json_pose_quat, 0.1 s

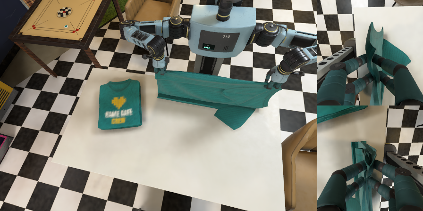R 292 -284 244, -12 0 -99, -99 0 12, 0, tips 18 -7 129, 19 9 129, -19 1 126, -19 -16 128. L 295 291 244, -11 1 -99, 99 0 -11, 0, tips 19 7 130, 19 -8 130, -19 5 127, -19 20 129. Base. Camera 870 -95 1064, -39 -17 -91, -21 97 -10
{"right": {"position": [0.292, -0.284, 0.244], "rotation": [0.042, 0.706, -0.705, -0.042], "gripper": 0.000, "thumb": [0.018, -0.007, 0.129], "index": [0.019, 0.009, 0.129], "middle": [-0.019, 0.001, 0.126], "ring": [-0.019, -0.016, 0.128]}, "left": {"position": [0.295, 0.291, 0.244], "rotation": [0.042, -0.707, -0.705, 0.038], "gripper": 0.000, "thumb": [0.019, 0.007, 0.130], "index": [0.019, -0.008, 0.130], "middle": [-0.019, 0.005, 0.127], "ring": [-0.019, 0.020, 0.129]}, "base": [0.000, 0.000, 0.000]}

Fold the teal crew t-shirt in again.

{"right": {"position": [0.256, -0.284, 0.244], "rotation": [0.044, 0.706, -0.705, -0.046], "thumb": [0.018, 0.021, 0.111], "index": [0.019, -0.030, 0.098], "middle": [-0.019, -0.027, 0.102], "ring": [-0.019, 0.016, 0.108]}, "left": {"position": [0.259, 0.291, 0.245], "rotation": [0.045, -0.707, -0.704, 0.042], "thumb": [0.019, -0.021, 0.111], "index": [0.019, 0.031, 0.099], "middle": [-0.019, 0.035, 0.098], "ring": [-0.019, -0.017, 0.107]}}
